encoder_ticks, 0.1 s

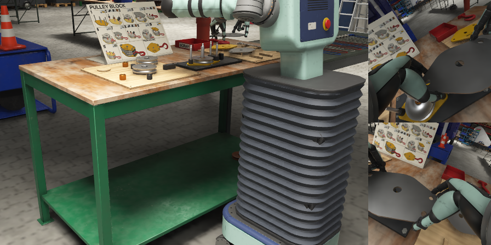R joints 33 56 -14 133 83 -93 94, 451 -168 983, 0 48 -88, 100 0 0, 50, tips 10 -3 105, 11 81 106, 5 38 54. L joints 87 41 -72 122 74 -95 137, 452 -30 977, 0 -34 -94, -100 0 0, 24, tips 11 -12 104, 12 -61 105, 5 -37 60. Torso joints 231. Base. Camera -827 1322 1248, 70 -62 -35, -66 -75 1
2428,2682,1884,3557,2989,992,3122,50,10,-3,105,11,81,106,5,38,54,3034,2517,1234,3430,2896,969,3605,24,11,-12,104,12,-61,105,5,-37,60,231,0,0,2048

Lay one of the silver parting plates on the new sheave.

2519,2615,1788,3542,2942,933,3217,35,14,16,107,13,62,108,5,38,54,2991,2616,1261,3465,2886,1035,3518,21,14,-14,104,13,-58,105,5,-37,60,231,0,0,2048
